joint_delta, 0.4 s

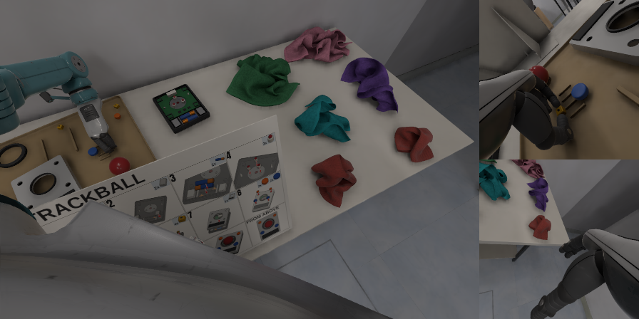R joints -7 53 26 130 54 -84 18, 392 -410 189, 0 0 -100, 100 0 0, 96, tips 15 -12 123, 21 106 124, 4 106 125. L joints 60 58 -82 39 115 -98 -154, 340 514 4, -5 -6 -100, 62 78 -8, 7, tips 17 -31 107, 18 -63 108, 7 -44 74. Torso joints 331. Base. Head 20 60. Camera 123 23 569, 47 17 -87, 34 -94 0

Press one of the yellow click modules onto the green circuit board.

L500500500500500500500494t500497500i501505500m500500500 B500500500 E500500
